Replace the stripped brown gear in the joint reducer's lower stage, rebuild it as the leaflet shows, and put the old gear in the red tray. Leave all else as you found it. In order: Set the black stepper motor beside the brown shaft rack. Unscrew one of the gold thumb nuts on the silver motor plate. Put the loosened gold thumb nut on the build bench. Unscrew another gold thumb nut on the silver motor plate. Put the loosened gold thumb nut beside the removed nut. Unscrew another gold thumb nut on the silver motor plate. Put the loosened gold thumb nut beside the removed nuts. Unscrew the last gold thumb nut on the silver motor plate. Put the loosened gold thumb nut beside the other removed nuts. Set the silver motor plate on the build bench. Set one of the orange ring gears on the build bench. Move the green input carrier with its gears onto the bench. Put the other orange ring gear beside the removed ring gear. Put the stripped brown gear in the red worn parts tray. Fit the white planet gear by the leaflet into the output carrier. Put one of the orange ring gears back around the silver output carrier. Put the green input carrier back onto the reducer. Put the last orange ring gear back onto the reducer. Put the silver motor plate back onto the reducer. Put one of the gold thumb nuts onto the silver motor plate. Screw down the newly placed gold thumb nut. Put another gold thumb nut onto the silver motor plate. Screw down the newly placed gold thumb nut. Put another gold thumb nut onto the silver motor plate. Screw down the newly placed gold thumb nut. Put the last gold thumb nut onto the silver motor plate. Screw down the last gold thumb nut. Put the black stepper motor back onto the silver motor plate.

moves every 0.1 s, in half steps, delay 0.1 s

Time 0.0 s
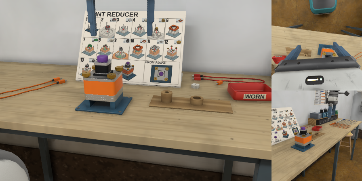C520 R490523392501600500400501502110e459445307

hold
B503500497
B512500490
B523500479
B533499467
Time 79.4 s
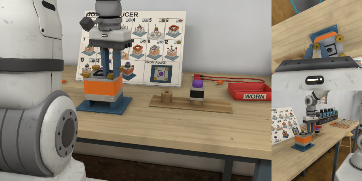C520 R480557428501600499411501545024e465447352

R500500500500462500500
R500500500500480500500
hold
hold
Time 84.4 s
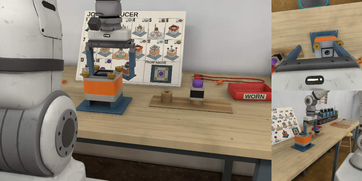C520 R480557429501600499403501524106e465447352

R500500500500500500496
hold
R500500500500500500496
hold
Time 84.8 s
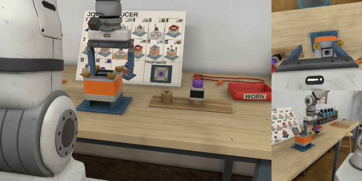C520 R480557429501600499403501524098e465447352

R500500500500500500496
hold
R500500500500500500496
hold
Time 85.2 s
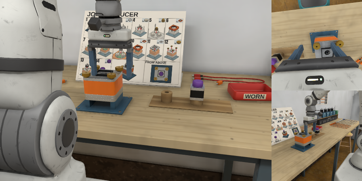C520 R480557429501600499403501524090e465447352

R500498500500500500496
hold
R500500500500500500496
hold
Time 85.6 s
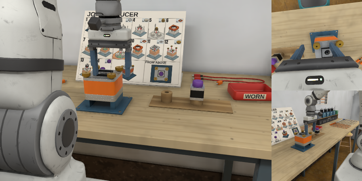C520 R480557429501600499403501524082e465447352

R500500498500500500496
hold
R500498500500500500496
hold
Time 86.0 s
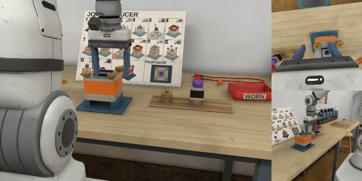C520 R480557428501600499403501524074e465447352

R500500500500500500496
hold
R500500500500500500496
hold
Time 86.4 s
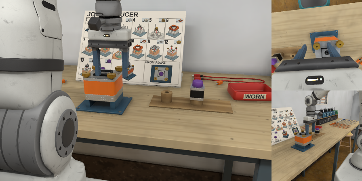C520 R480557428501600499403501524066e465447352

R500500500500500500496
hold
R500500500500500500496
hold
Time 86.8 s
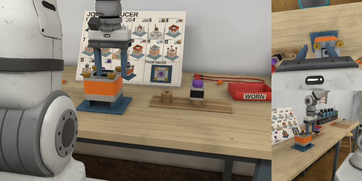C520 R480557429501600499403501524058e465447352

R500500500500500500496
hold
R500500500500500500496
hold
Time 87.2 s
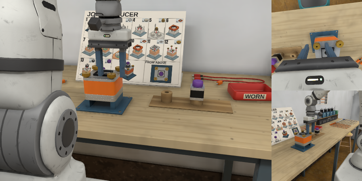C520 R480557429501600499403501524050e465447352

R500498500500500500496
hold
R500500500500500500496
hold
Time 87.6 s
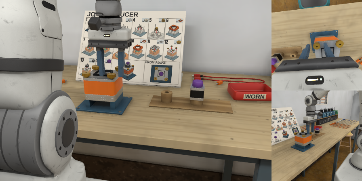C520 R480557429501600499403501524042e465447352

R500500500500500500496
hold
R500500498500500500496
hold
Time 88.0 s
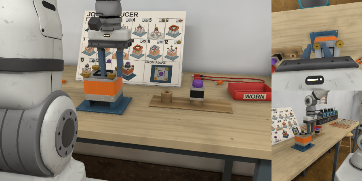C520 R480557429501600499403501524034e465447352

R500500500500500500496
hold
R500498500500500500496
hold
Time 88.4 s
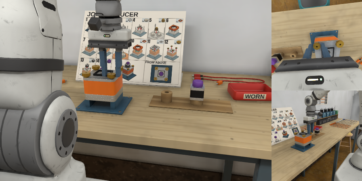C520 R480557429501600499403501524026e465447352

R500500500500500500496
hold
R500500500500500500496
hold
R500500500500500500496
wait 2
R500500500500466500500
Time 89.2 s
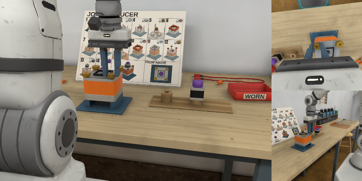C520 R480557428501600499403501524024e465447352

R500498500500430500500
R500498500500402500500
R500498500500392500500
R500498500500386500500
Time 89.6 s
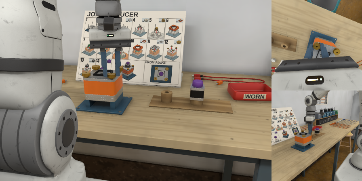C520 R480557428501600499403501474024e465447352

R500496500500384500500
R500498500500384500500
R500498500500384500500
R500498500500384500500
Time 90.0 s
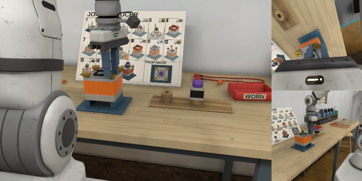C520 R480557428501600501453501412024e465447352

R500498502500384500500
R500498502500384500500
R500498502500386500500
R500498502500396500500
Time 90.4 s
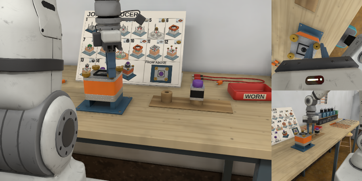C520 R480557428501600501532501405024e465447352

R500498500500412500500
R500498500500446500500
hold
hold
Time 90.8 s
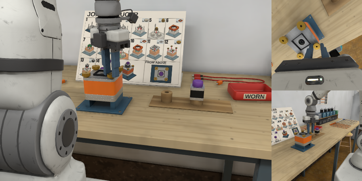C520 R481557428500600501575501433024e465446351

R500498502500500500500
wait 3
R500498502500500500514
R500498502500500500508
hold
hold
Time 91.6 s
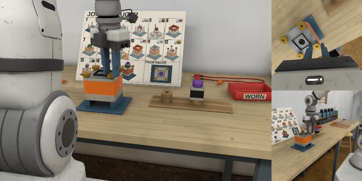C520 R481557428500600501575501434032e465447352

R500500498500518500500
R500500498500550500500
R500502498500580500500
R500502500500598500500
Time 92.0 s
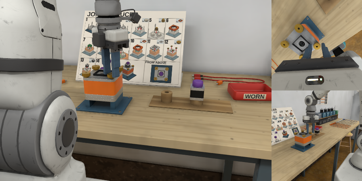C520 R481557428500600501558501419032e465447352

R500502500500606500500
R500500500500610500500
R500500500500612500500
R500500500500612500500
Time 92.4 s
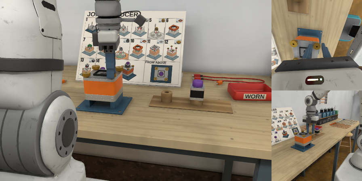C520 R480557428501600501487501401032e465447352

R500500500500610500500
R500500500500610500500
R500500500500612500500
R500500500500612500500
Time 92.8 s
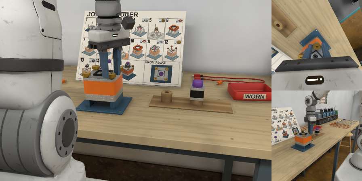C520 R480557428501600500415501447032e465447352

R500498500500610500500
R500498500500610500500
R500500500500612500500
R500500500500612500500
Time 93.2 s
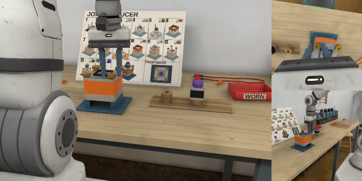C520 R480557429501600499401501513032e465447352

R500500500500610500500
R500500500500610500500
R500502500500612500500
R500500500500612500500
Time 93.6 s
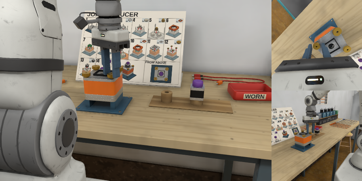C520 R480557429501600499439502579032e465447352

R500500500500610500500
R500498498500610500500
R500500498502612500500
R500500500502612500500
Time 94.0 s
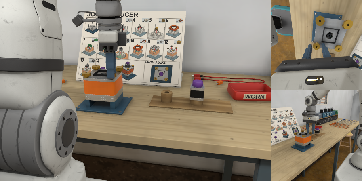C520 R481557429499600498513502599032e465447352

R500498500500610500500
R500498502500610500500
R500500500500606500500
R500500500500596500500
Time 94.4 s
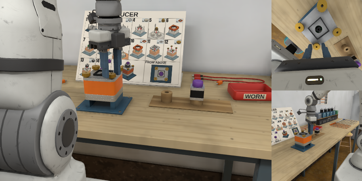C520 R481557429499600500579501561032e465447352

R500500500500568500500
R500500500500534500500
hold
hold
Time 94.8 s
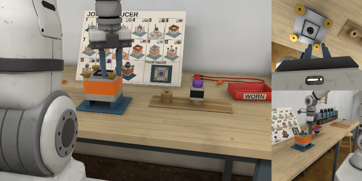C520 R481557428499600500597501525032e465447352

R500500500500500500496
hold
R500500500500500500496
R500498500500498500496
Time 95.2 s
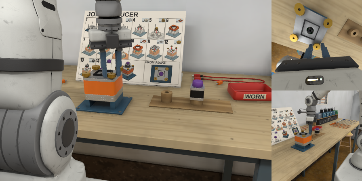C520 R481558428499600500597501525025e465447352

R500498500500498500496
hold
R500498500500500500496
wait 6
R500496500500468500500
R500496500500434500500
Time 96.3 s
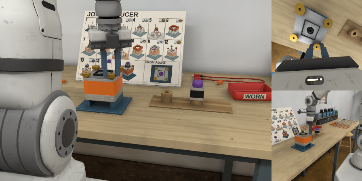C520 R481558428499600500597501526024e465447352

R500496500502408500500
R500494500502396500500
R500494500500390500500
R502494500500388500500
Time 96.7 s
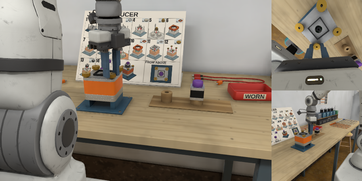C520 R481557428498600500567501574024e465447352

R502494500500388500500
R502494500500390500500
R502494500500390500500
R502494500500388500500
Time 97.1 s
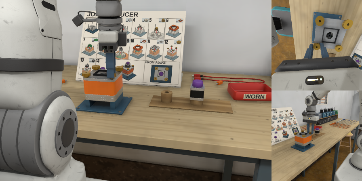C520 R481557429499600498495501600024e465447352

R502494500502388500500
R502494500502388498500
R502494500500390498500
R502494500500390498500
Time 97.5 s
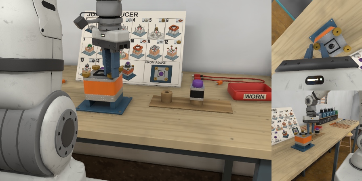C520 R480557428500600499426501567024e465447352

R500494500500388500500
R500494500500388500500
R500494500500388500500
R500494502500390500500
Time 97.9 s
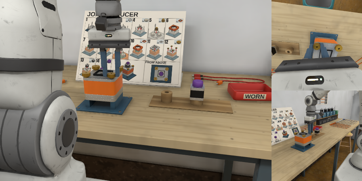C520 R480557428501600499400501495024e465447352

R500494502500390500500
R500494502500388500500
R500494502502388500500
R500494502502388500500
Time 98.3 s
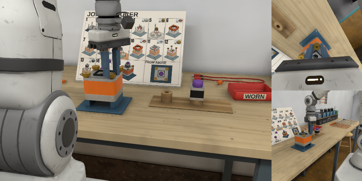C520 R480557428501600500433501426024e465447352

R500494502502390500500
R500494500500390500500
R500494502500390500500
R500494502500390500500
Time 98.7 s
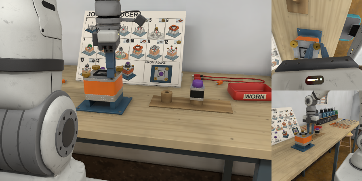C520 R480557428501600501505501400024e465447352

R500494502502398500500
R500494502502414500500
R500494502502448500500
R500494502500480500500
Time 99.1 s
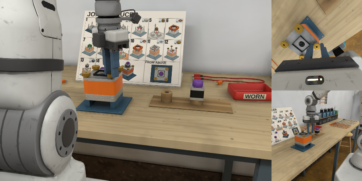C520 R481557428500600501569501427024e465447352

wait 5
R500500500500500500500
hold
hold
hold
R500500500500500500500
hold
hold
hold
R500500500500500500515
R500500500500500500508
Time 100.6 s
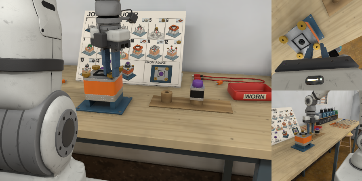C520 R481557428500600501575501434024e465447352

hold
hold
R500500500500508500500
R500498500502538500500
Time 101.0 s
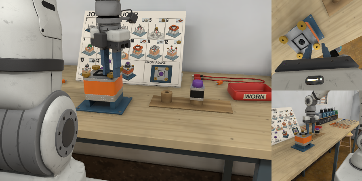C520 R481557428500600501574501433032e465447352

R500496500502570500500
R500496498500592500500
R500498500500604500500
R500500500500610500500
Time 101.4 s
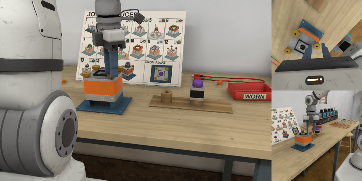C520 R481557428500600501533501406032e465446351

R500502498500612500500
R500500498500612500500
R500500500500610500500
R500500500500610500500
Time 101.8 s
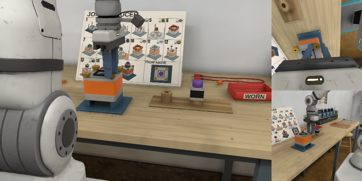C520 R480557428501600501457502410032e465446351

R500500500500610500500
R500500500500612500500
R498500500500612500500
R498500500500612502500
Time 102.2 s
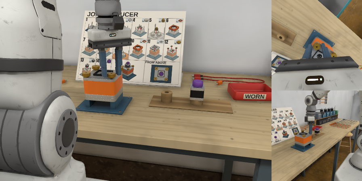C520 R480557428502600500406502467032e465447352

R500498500500610502500
R500498500500610500500
R500498500500610500500
R500500500500612500500
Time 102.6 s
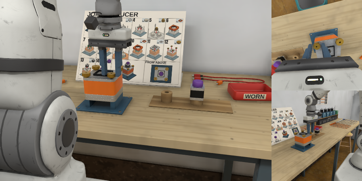C520 R480557428501600499410501543032e465447352

R500500498500612500500
R500500500500612500500
R500500500500610500500
R502500502500610500500
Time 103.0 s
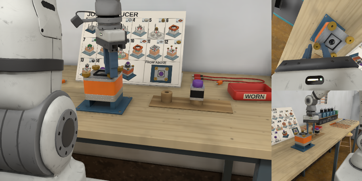C520 R480557428500600499467501594032e465447351

R500500500500610500500
R500500500500612500500
R500500500500612500500
R500500502500612500500
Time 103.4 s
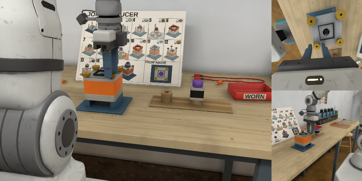C520 R481557428499600499543502590032e465447352

R500498500502608500500
R500498500502598500500
R500498500500582500500
R500500502500548500500
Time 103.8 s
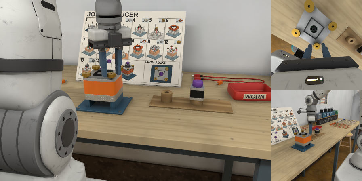C520 R481557428498600501592501539032e465446351

R500500500500518500500
hold
hold
hold
R500500500500500500496
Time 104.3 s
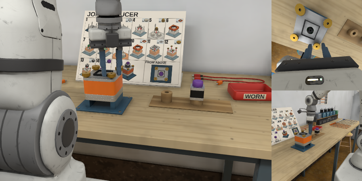C520 R481557428498600501597501525032e465446351

hold
hold
R500500500500500500496
hold
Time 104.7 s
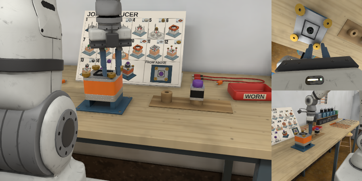C520 R481557428498600501597501525025e465446351

R500500500500500500496
hold
R500500500500500500496
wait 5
R500502500
hold
hold
R500502500500466500500
R500500500500432500500
R500500502500406500500
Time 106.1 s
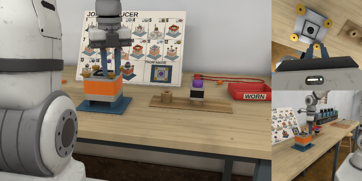C520 R481557428498600500595501532024e465446351

R500500502500396500500
R500500500500390500500
R500498500500388500500
R500498500500388500500
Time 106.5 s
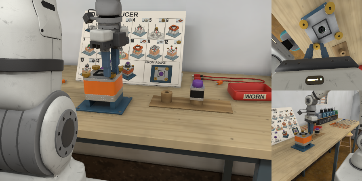C520 R481557428499600499551501586024e465447352

R500498500500390500500
R500498500500390500500
R500498500500388500500
R500498500500388500500
